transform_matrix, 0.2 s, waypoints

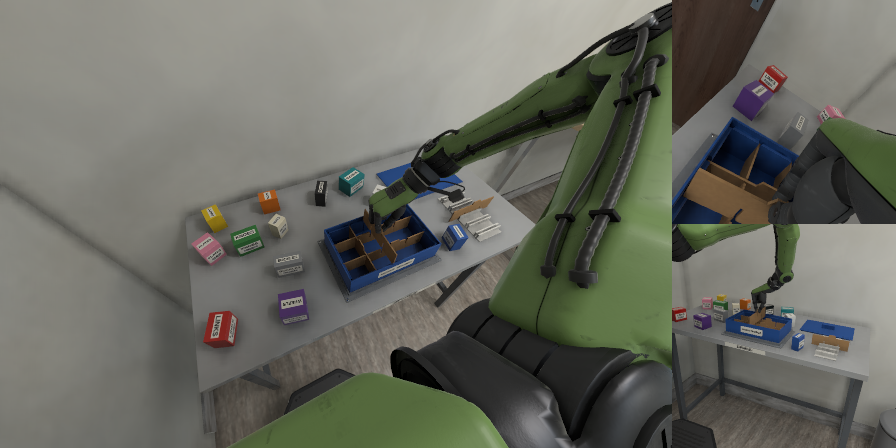R 409 -295 120, 2 8 -100, 14 99 8, 0, tips 15 39 124, 17 52 126, 6 44 63, -10 43 56. Base. Head -25 52. Camera 118 -32 620, 56 -26 -79, -42 -91 0
matrix: -0.990 0.140 0.017 0.409 0.141 0.987 0.080 -0.295 -0.006 0.082 -0.997 0.120; gripper: 0.000; thumb: 0.015 0.039 0.124; index: 0.017 0.052 0.126; middle: 0.006 0.044 0.063; ring: -0.010 0.043 0.056
base: 0.000 0.000 0.000
head: -0.438 0.909

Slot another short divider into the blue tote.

matrix: -0.990 0.140 0.017 0.409 0.141 0.987 0.080 -0.295 -0.005 0.082 -0.997 0.116; thumb: 0.018 0.050 0.120; index: 0.018 0.041 0.122; middle: 0.006 0.045 0.063
